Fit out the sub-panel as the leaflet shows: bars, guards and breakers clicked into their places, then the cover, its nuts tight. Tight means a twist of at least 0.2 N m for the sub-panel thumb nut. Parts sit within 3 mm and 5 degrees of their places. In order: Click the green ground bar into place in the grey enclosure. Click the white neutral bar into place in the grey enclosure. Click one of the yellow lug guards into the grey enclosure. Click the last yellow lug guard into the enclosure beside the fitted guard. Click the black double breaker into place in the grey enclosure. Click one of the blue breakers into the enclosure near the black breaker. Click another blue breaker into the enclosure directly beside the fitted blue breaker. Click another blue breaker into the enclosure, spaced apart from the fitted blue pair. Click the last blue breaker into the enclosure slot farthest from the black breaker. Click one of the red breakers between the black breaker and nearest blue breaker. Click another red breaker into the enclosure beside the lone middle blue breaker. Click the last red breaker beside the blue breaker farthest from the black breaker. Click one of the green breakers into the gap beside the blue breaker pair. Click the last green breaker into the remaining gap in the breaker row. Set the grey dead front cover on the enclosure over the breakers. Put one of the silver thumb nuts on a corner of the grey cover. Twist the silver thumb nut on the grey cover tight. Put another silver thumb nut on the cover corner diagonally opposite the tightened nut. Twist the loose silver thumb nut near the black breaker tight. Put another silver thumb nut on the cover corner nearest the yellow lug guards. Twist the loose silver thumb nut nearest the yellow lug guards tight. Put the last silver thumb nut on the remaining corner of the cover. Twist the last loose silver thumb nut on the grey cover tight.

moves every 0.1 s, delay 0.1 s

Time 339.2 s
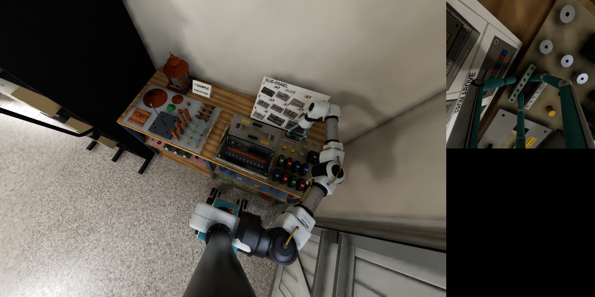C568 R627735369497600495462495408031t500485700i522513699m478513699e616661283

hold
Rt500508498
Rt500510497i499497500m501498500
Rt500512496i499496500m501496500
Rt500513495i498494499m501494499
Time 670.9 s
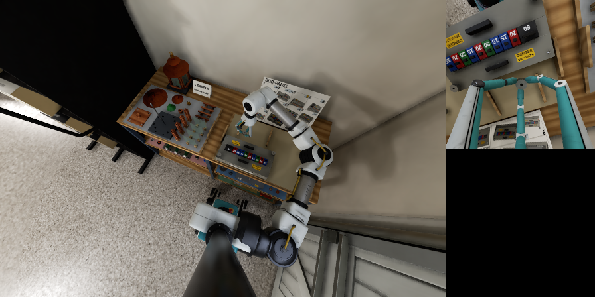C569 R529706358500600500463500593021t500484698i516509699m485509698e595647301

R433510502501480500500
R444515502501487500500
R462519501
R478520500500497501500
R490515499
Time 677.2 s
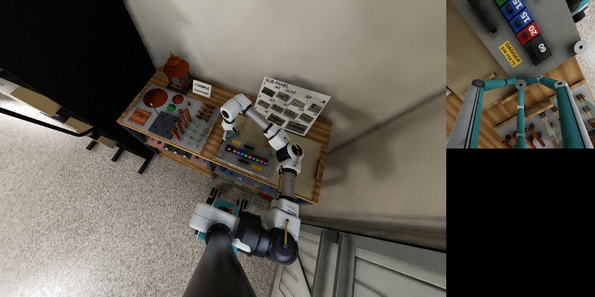C569 R510720359500600501401500515020t500484699i514509698m486508698e580664306

R499499499499531500500
hold
hold
hold
hold
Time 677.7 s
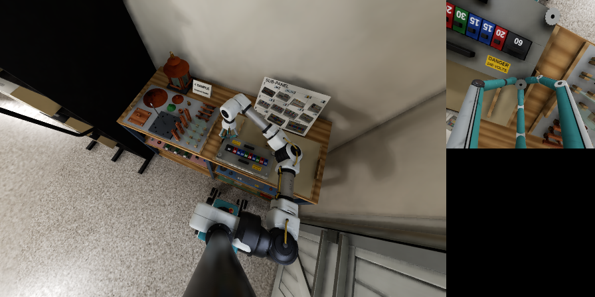C569 R510720359500600500413500550020t500484699i514509698m486509698e579665306

R499499499500498500500t501510497i485491495m514491495
R499499499500493500500t500503499i495497498m505497498
R499499499501474500500t500499500i501500500m499500500
R499499499501453500500t500499500i501501500m499501500
R499499499500437499500t500498500i502500500m499501500
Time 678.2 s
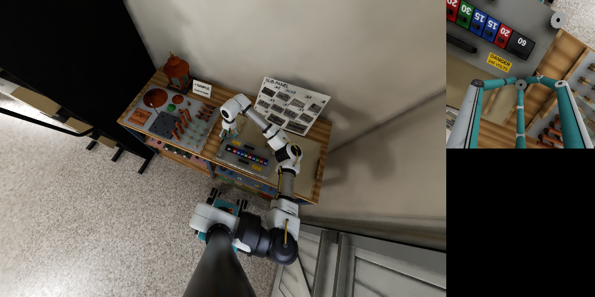C569 R509720359500600501404500529025t500482699i516511699m483509699e580664306

R499500500500430499500t500498500i502500500m499502500
R498499500500427500500t500495500i504502500m497503500
R498499500500425500500t500495500i504502500m496503500
R499499499500425500500t500496500
R499500499500424500500t500498501i502501501
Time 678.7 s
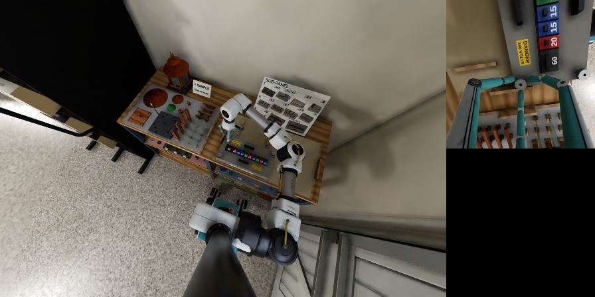C569 R509720359499600500424500435035t500476699i520512699m479513699e580661307

R499499500500424500500
R499499500500424500500
R499499499500425500500m499500501e500498500
R499500499500425500500
R498499499500425500500t500499500
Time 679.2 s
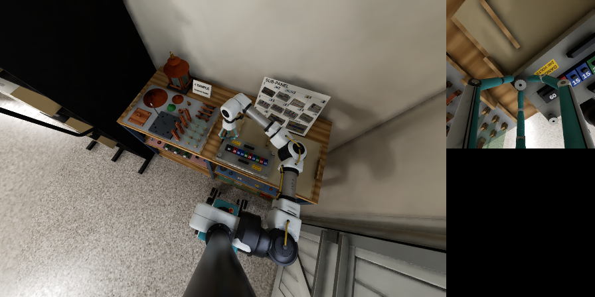C569 R510720360499600500517500401038t500475700i522513700m478513700e581659307

R498500499500425500500
R498499500500424500500
R499499500500424500500
R499499500500424500500
R499499499500425500500
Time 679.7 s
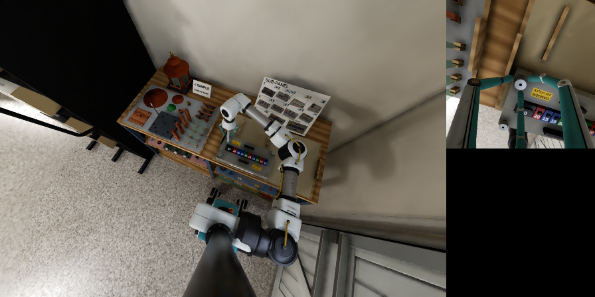C569 R509720360500600499594500465038t500474700i521513700m478513700e580656307

R499500499500425500500
R499499499500425500500
R499499499500425500500
R499499499500424500500
R499500499500424500500
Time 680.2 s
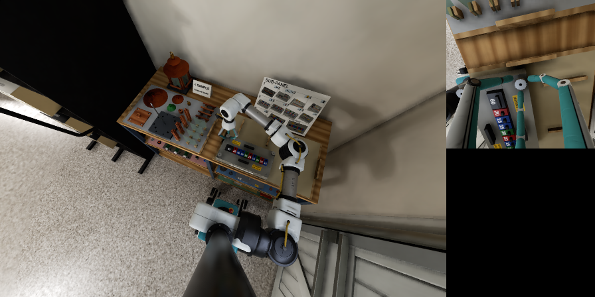C569 R509720360501600500578500562038t500474700i521513700m478513700e580654307

R499500499500424500500
R498499499499425500500
R498499499499425500500
R498499500500425500500e500501500
R499499500500428500500
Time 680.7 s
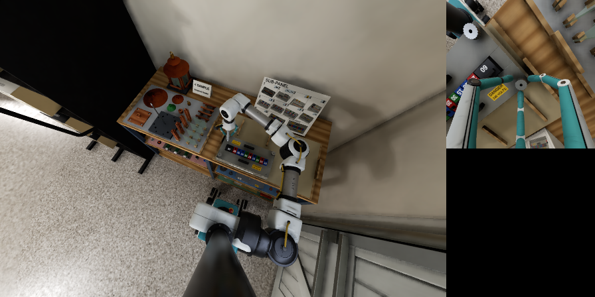C569 R509721359501600500486500599038t500474700i521513700m478513700e581653307

R499499500500447500500
hold
hold
hold
hold
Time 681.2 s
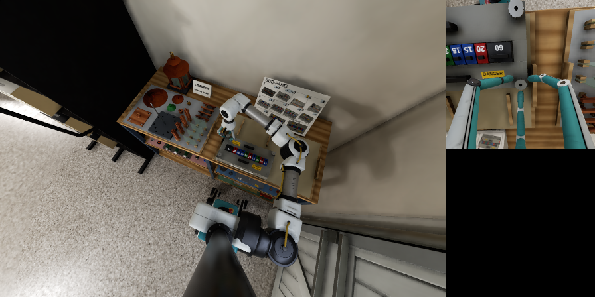C569 R509721360501600500443500582038t500474700i521513700m478513700e581653307

hold
Rt500504500i497498500m503498500
R499499499500501500500t500509500i493495500m508495500
R499499499500502500500t500502499i498498499m502499499
R499499499500504500500t500506498i492495497m508495497
R499500499500506500500t500512496i484491494m515491494
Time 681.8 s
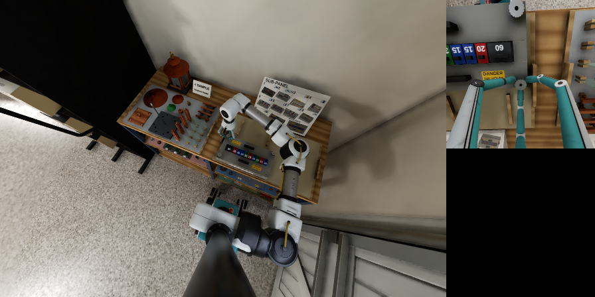C569 R509720360500600500444500583027t500480699i517510699m483510699e581653307

R499500499500511500500t500519495i478487492m522487492
R499499499500528500500
R499499500500548500500t500515495
R499499500500563500500i479489492
R498499500500570499500i478490492
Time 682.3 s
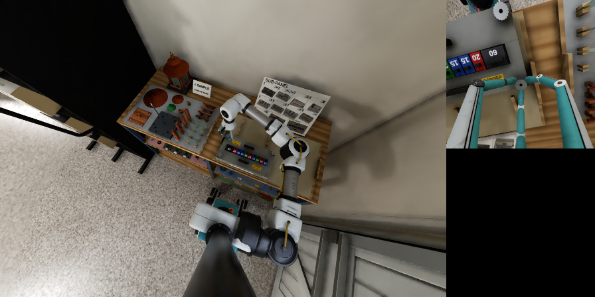C569 R509721360500600500476500597020t500484698i516508699m487509698e581653307

R498499500500573499500m518487493
R499499500500574500500
R499499500500575500500
R499499499500575500500
R499500499500575500500e500508500
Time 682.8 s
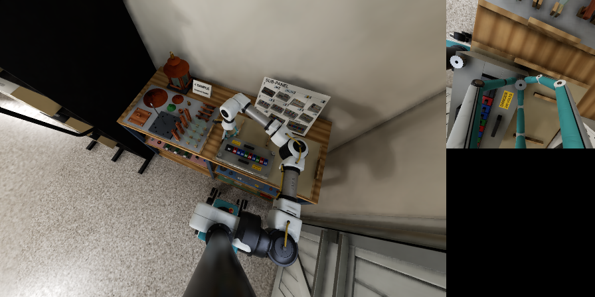C569 R509721360500600499569501572020t500484698i515508698m486508699e580654307

R499500499500575500500
R499499499500575500500
R499499499500575499500
R499499499500575499500
R499499499500574499500i478491492
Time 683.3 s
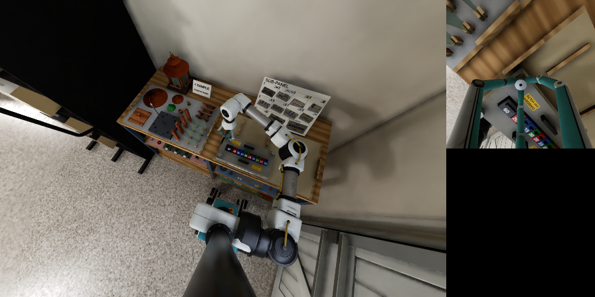C569 R509720359499600499598500478020t500484698i515508699m486509699e581656307

R499499499500574500500
R500500499500575500500
R499499499500575500500e500509499
R499499499500575500500
R499499499500575500500
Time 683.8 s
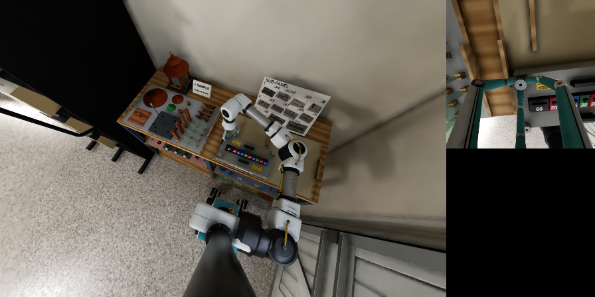C569 R509720359499600500532500405020t500484698i514509699m485508699e581659307

R499499499500575500500
R499499499500575500500
R499500499500574499500m520488491
R499499499500574499500
R498499499500575500500
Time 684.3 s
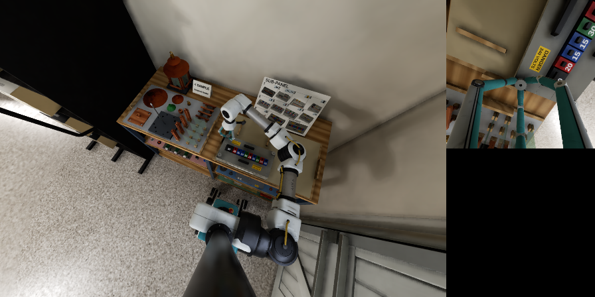C569 R509720359499600501435500424020t500484698i514509698m485508699e581661307

R499499499500575500500
R499499499500575500500
R498499499500575500500e495511500
R498499499500571500500
R499499500500552500500
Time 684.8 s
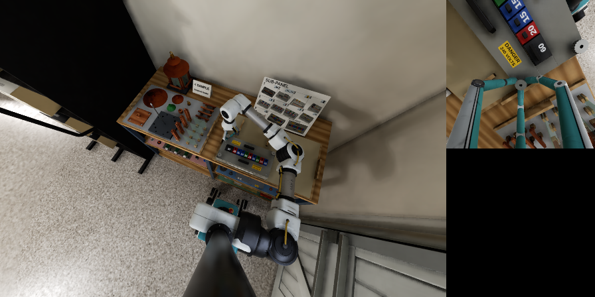C569 R509721359500600501401500516020t500484698i514509699m485508699e579664306

R499499500500530500500
hold
hold
hold
hold
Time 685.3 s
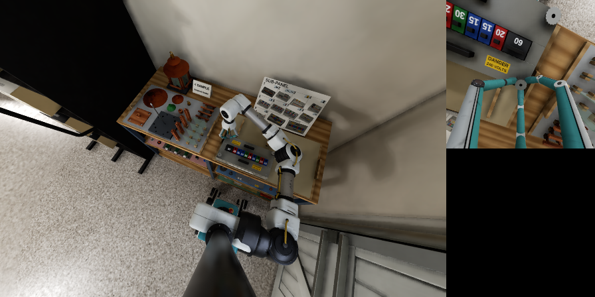C569 R509721359500600501413500549020t500484698i514509699m486509698e579665306

R499499499500498500500t500510497i483492494m515491494
R499499499500493500500t500504499i494497498m505497498
R499499499500474500500t500499500i501500500m499500500
R499499500500453500500t500499500i501501500m499501500
R499499500500437499500t500498500i502501500m499501500
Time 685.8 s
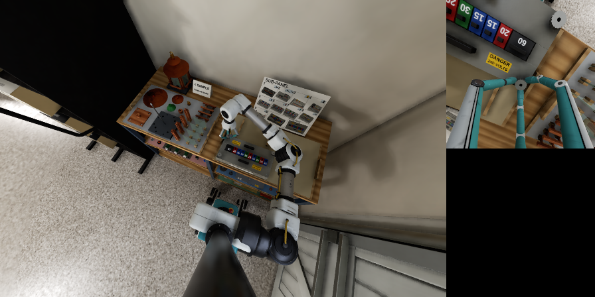C569 R509720359500600501404500528024t500482699i516510699m483509699e579664306

R499499500500430499500t500498500i502501500m499502500
R499499499500427500500t500495500i504502500m496503500
R499499499500425500500i504502500
R499499499500425500500t500496500i504501500m496502500
R498500499500424500500t500498501
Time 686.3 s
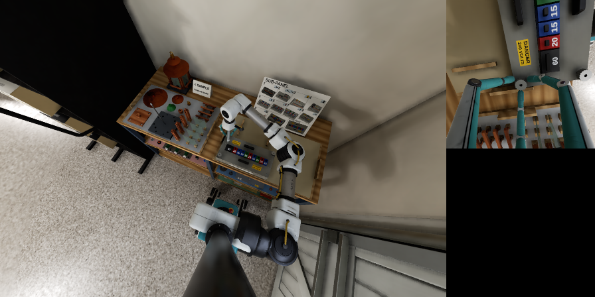C569 R509721359500600500424500435035t500476699i521512699m479512699e580661307

R498499500500424500500
R499499500500424500500t500499501m500500501
R499499499500425500500
R499499499500425500500
R499499499500425500500
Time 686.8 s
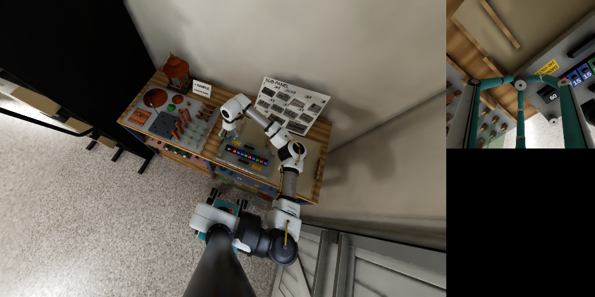C569 R509721359499600500517500401038t500475700i522512699m478513700e581658307

R499499499500425500500
R499499500500425500500
R498499500500424500500
R498499499500424500500e499500500
R498499499500424500500
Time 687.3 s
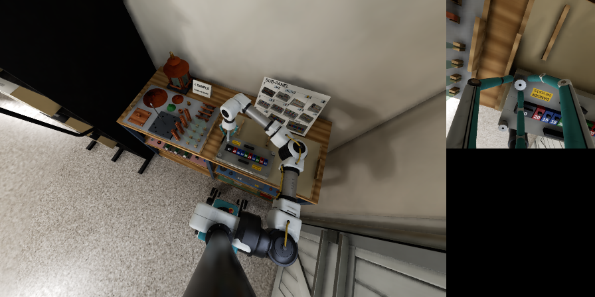C569 R509721359500600499594500465037t500475700i522512699m478513700e580656307

R499499499500425500500
R499499499500425500500
R499499500500425500500
R499499500500425500500
R499499500500424500500
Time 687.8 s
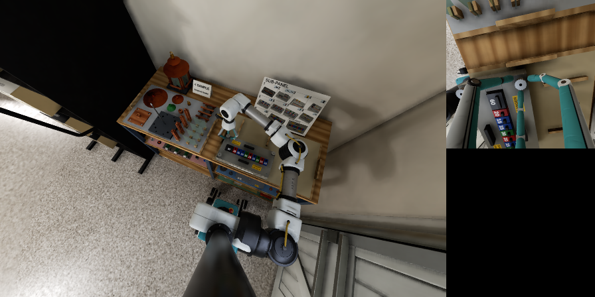C569 R509721360501600500578500562037t500475700i522512699m478513700e580655307

R499499499500424500500
R499499499500424500500
R498499499500425500500
R498499499500425500500
R498499499500429500500
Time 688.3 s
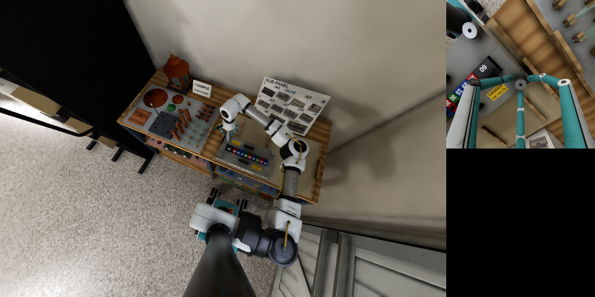C569 R509721360500600500486500599037t500475700i522512699m478513700e581653307

R499499499500448499500
R499499499500470499500
hold
R499499499500495500500
hold
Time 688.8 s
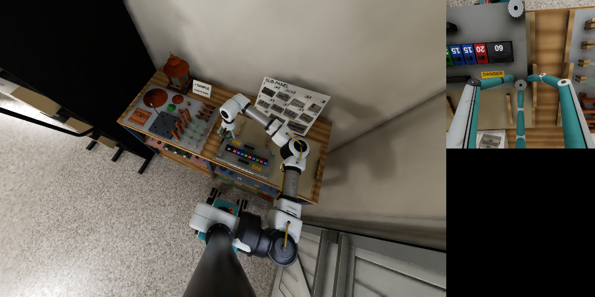C569 R509721360501600501443500582037t500475700i522512699m478513700e581652307

hold
hold
R498500500500501500500t500503500i498499501m503498500
Rt500509500i493497501m508495500
R498499500500503500500t500511500i490495501m509494500
R499499500500504500500t500506499i494496498m507496498
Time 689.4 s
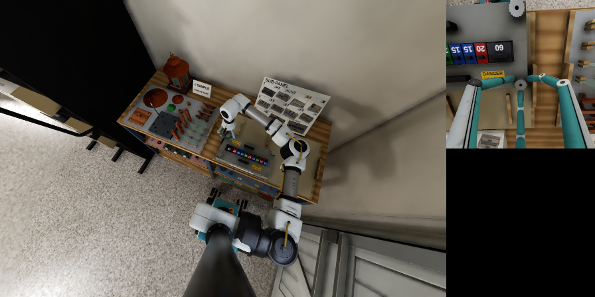C569 R509721360500600500443500583026t500481700i518511700m483510700e581652307

R499499499500506500500t500510496i488493495m513493495
R499499499500510500500t500515494i483490492m519489492
R499499499500528500500
R498498500500548500500i482490493m518488492
R498498500500563500500
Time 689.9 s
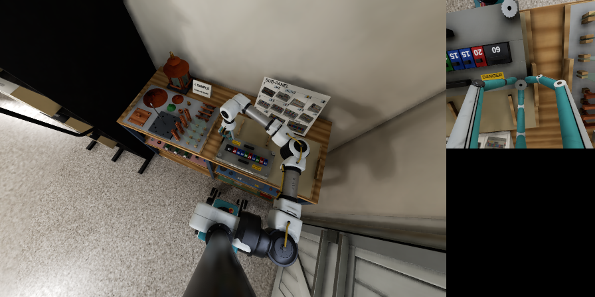C569 R509721360500600500461500592020t500484699i515508699m487509699e581653307

R498498500500570500500t500514495m518487492e497506501
R498498500500573500500t500515495i481491492
R498498500500574500500m518487492
R499498499500575500500t500516495m519487492
R499498499500575500500
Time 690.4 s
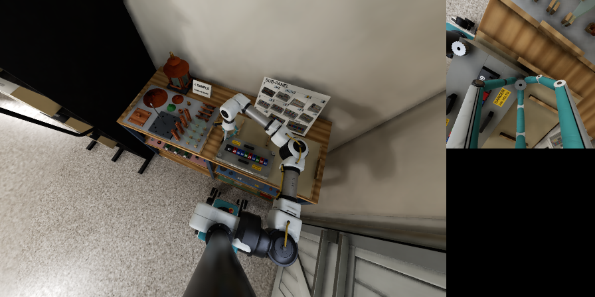C569 R509721360500600499553500585020t500483699i514508699m486508699e580655307

R499498499500575500500
R499498500500575500500
R499498500500575500500
R499498500500575500500
R499498500500575500500
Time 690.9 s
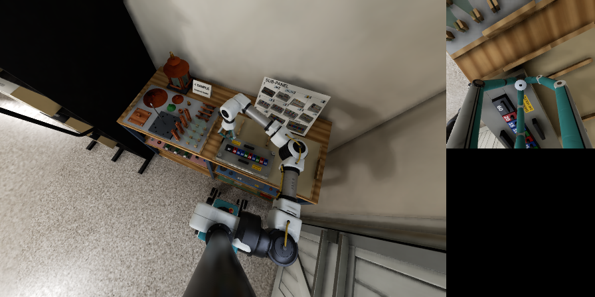C569 R509721360499600499600501498020t500484699i514509699m486508699e581656307

R499498499500575500500e500508500
R499498499500575499500
R499499499500574499500
R499498499500574500500
R499498499500575500500
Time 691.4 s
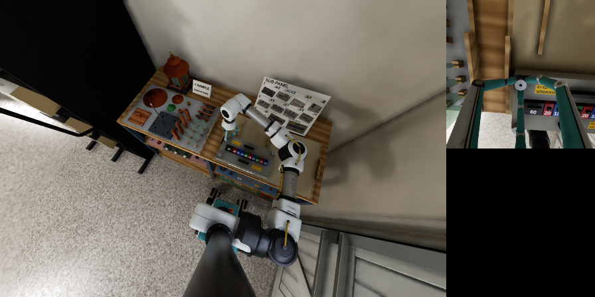C569 R509721359499600500550500414020t500484699i514509699m486508699e581658307

R499498499500575500500
R499498499500575500500
R499498499500575500500i482490493m520486491
R499498499500575500500
R499498499500575500500
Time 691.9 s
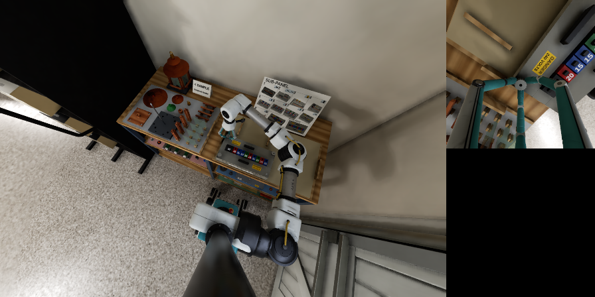C569 R509721359499600501452500412020t500484699i514509699m486508699e581660306

R499498499500574500500e496509500
R499498499500574500500
R498498499500575500500
R498499499500575500500
R498498499499571500500
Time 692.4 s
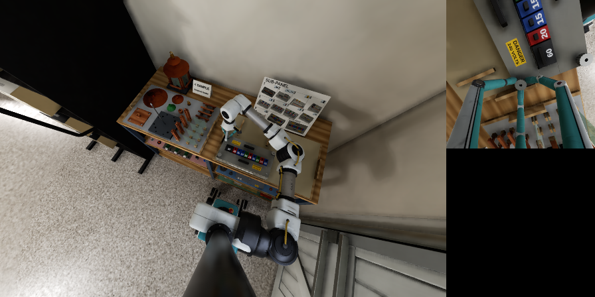C569 R509721359500600501400500495020t500484699i514509699m486508699e580664306

R499498500500552500500
R499498500500530500500
hold
hold
hold
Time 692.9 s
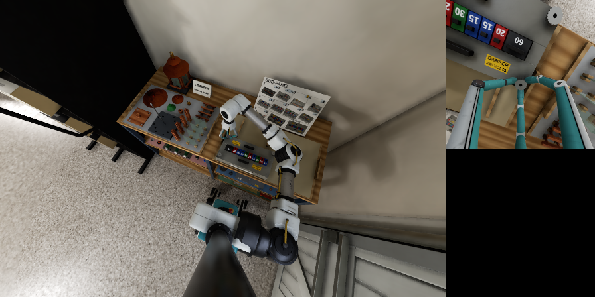C569 R509721360500600501413500549020t500484699i515509699m486508699e579665306

hold
R499498499500499500500t500512496i486493495m515489494
R499498499500494500500t500504499i495497499m505496498
R499498499500474500500t500499500i501500500m499500500
R499498499500453499500t500499500i501501500m499501500
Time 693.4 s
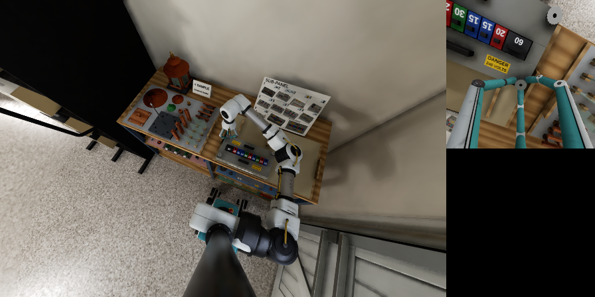C569 R509721359500600501409500542022t500482699i515509699m485508699e579665306

R499499499500437499500t500498500i502501500m499501500
R499499500500429500500t500498500i502501500m499502500
R499500500500426500500t500495500i505502500m495504500
R499499499500425500500t500495500
R499500499500425500500t500496500
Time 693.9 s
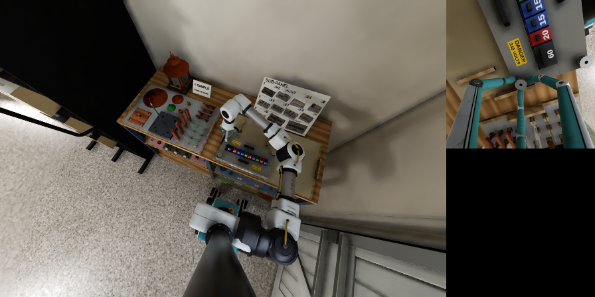C569 R509721360500600501412500452034t500477699i521512700m480512700e580661307

R498499499500425500500
R498499500500425500500
R499499499500424500500
R499499499500424500500
R499499499501424500500
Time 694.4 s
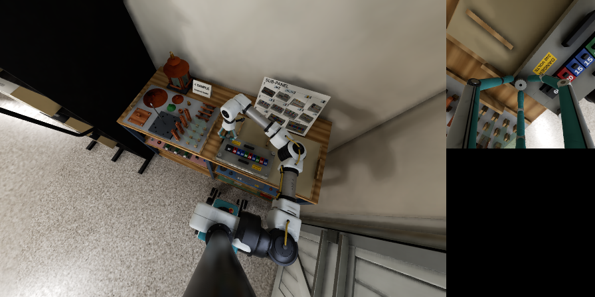C569 R509721360499600500497500400037t500475699i522512700m478513700e581659307

R499499500501425500500e500498500
R499499500500425500500
R498499500500425500500
R498499499500424500500
R499499499500424500500
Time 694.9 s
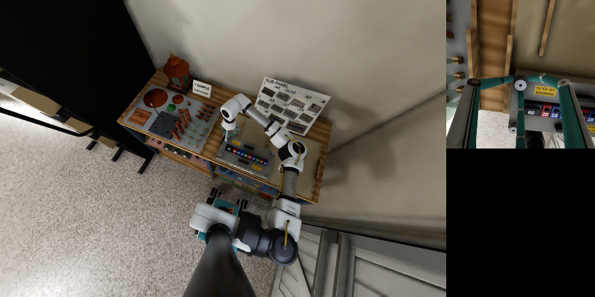C569 R509721360499600499584500446037t500475699i522512700m478513700e580657307

R499499499500424500500
R499499499500425500500
R498499500500425500500
R499499500500425500500
R499499499500425500500
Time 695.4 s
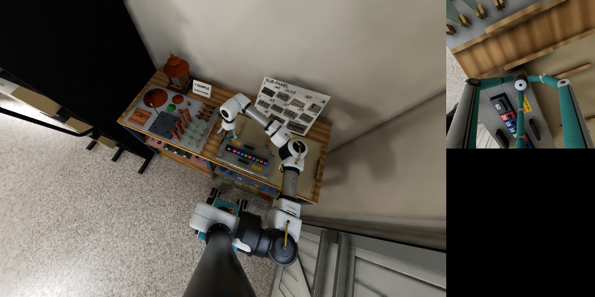C569 R509721360500600499589500545037t500475699i522512700m478513700e580655307

R499499499500424500500
R499499499500424500500
R499499499500424500500
R499499499500425500500
R499499499500425500500
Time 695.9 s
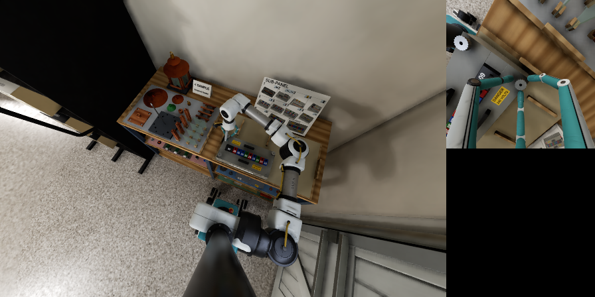C569 R509721360501600500506500600037t500475699i522512700m478513700e581653307

R498499500500429500500
R498499500500447500500
hold
R499499499
hold
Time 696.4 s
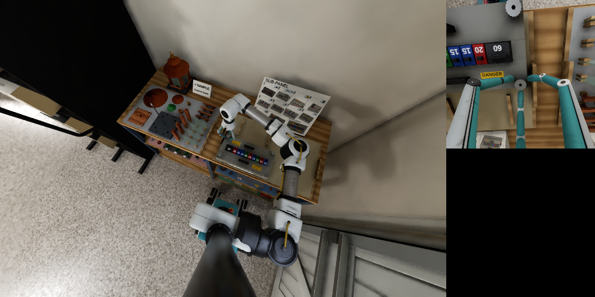C569 R509721360500600500444500583037t500475699i522512700m478513700e581652307

hold
hold
Rt500502500i497499500m503498500
R499499499500501500500t500508500i493496500m508495500
R499499499500502500500t500503500i499499500m502499500
R498499499500504500500t500505499i493496498m507496498
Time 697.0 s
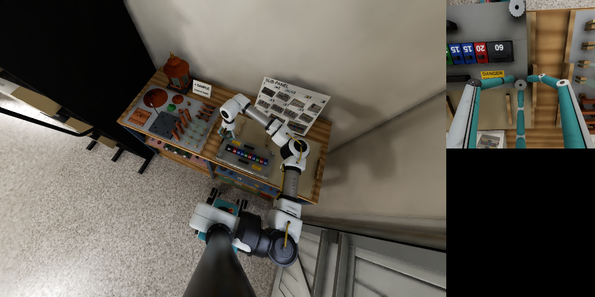C569 R509721360500600500443500582027t500480699i517510700m483510700e581652307

R498499499500506500500t500501500i498499500m502498500
R498499499500511499500t500504500i496498500m504498500e499505500
R499499499500528499500t500500501i499500500m501499500
R499499500500548500500t500506498i491495497m510494496
R499500500500563500500t500512495i483491493m517489492
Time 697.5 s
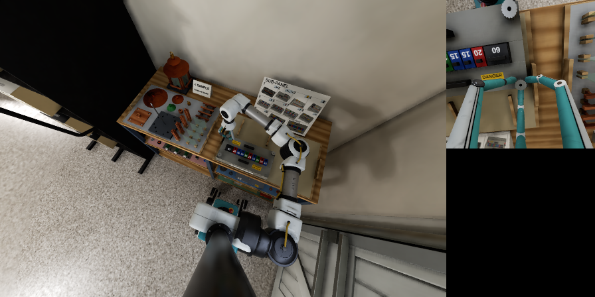C569 R509721359501600500460500592024t500482700i516509699m485510700e581653307

R499499500500570500500t500515494i479490491m520486491
R499499499500573500500t500512496i483492494m516489494
R499499499500574500500t500509497i486495495m512491495
R499499499500575500500
R499499499500575500500t500510497i484493494m514489494
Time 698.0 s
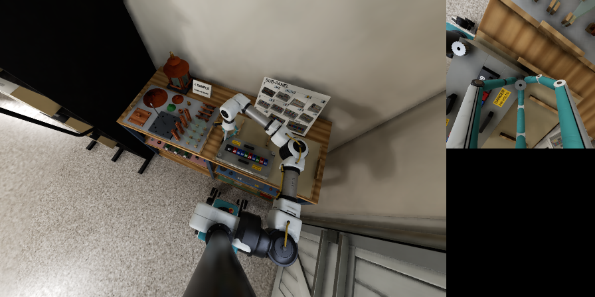C569 R509721359500600499553500585021t500483698i515508699m486509699e581654307

R499499499500575500500t500509497i485494495m513490495
R499499499500575499500t500511497i483493494m515488494
R499499499500575499500t500509497i485494495m513490495
R499499499500575500500t500511497i483493494m515489494
R499499499500575500500t500513496i481492493m518488493
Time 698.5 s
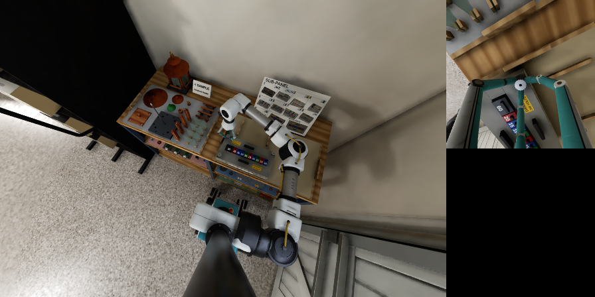C569 R509721359500600499600500498021t500483698i515508699m486509699e581656307

R499498499500575500500t500511497i483493494m515489494e500509499
R499498499500575500500t500513496i481492493m517488493
R498499499500574500500t500514495i480491492m519487492
R498499499500574500500
R498499499500575499500
